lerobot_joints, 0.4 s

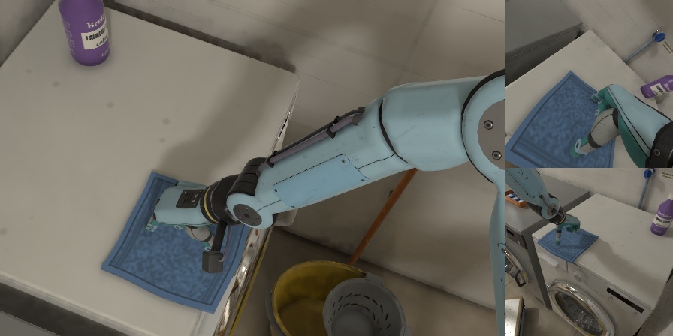R joints 10 42 29 118 -29 -7 -9, 759 139 876, 0 0 -100, 69 72 0, 69, tips 15 -12 123, 15 101 125, 6 44 75, -10 41 66, -21 39 60. Torso joints 641. Camera 391 271 1754, 43 -29 -85, -41 -90 10
{"j1.pos": 10.0, "j2.pos": 41.7, "j3.pos": 28.8, "j4.pos": 117.9, "j5.pos": -29.4, "j6.pos": -6.7, "j7.pos": -8.7, "grip.pos": 72, "thumb_x.pos": 15.2, "thumb_y.pos": -11.8, "thumb_z.pos": 122.8, "index_x.pos": 15.3, "index_y.pos": 101.0, "index_z.pos": 125.2, "middle_x.pos": 5.9, "middle_y.pos": 43.7, "middle_z.pos": 74.6, "ring_x.pos": -9.7, "ring_y.pos": 40.5, "ring_z.pos": 66.3, "little_x.pos": -21.1, "little_y.pos": 39.1, "little_z.pos": 60.0, "t1.pos": 640.8}

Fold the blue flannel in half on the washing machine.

{"j1.pos": 13.3, "j2.pos": 40.7, "j3.pos": 29.9, "j4.pos": 121.9, "j5.pos": -30.5, "j6.pos": -13.4, "j7.pos": -9.5, "grip.pos": 61, "thumb_x.pos": 15.2, "thumb_y.pos": -1.8, "thumb_z.pos": 123.8, "index_x.pos": 15.3, "index_y.pos": 98.0, "index_z.pos": 125.2, "middle_x.pos": 5.8, "middle_y.pos": 42.8, "middle_z.pos": 75.1, "ring_x.pos": -9.8, "ring_y.pos": 40.6, "ring_z.pos": 66.2, "little_x.pos": -20.6, "little_y.pos": 39.0, "little_z.pos": 60.1, "t1.pos": 640.7}
